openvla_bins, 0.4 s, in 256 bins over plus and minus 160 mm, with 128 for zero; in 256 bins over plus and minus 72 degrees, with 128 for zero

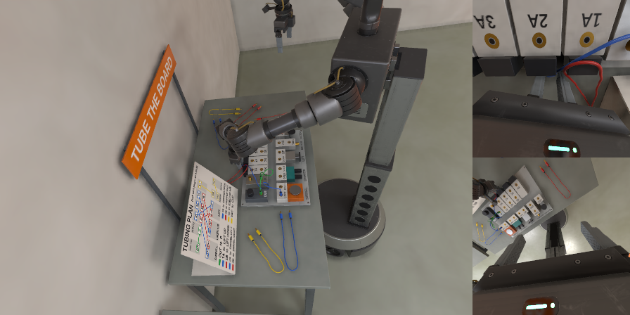R 213 -505 1240, 18 61 77, 41 -76 51, 110. L 25 39 1511, 20 62 76, -30 78 -55, 23. Base. Camera 2083, -18 -61 -77

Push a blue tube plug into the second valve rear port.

128 128 128 128 128 128 255 128 128 128 128 128 128 1 128 128 128
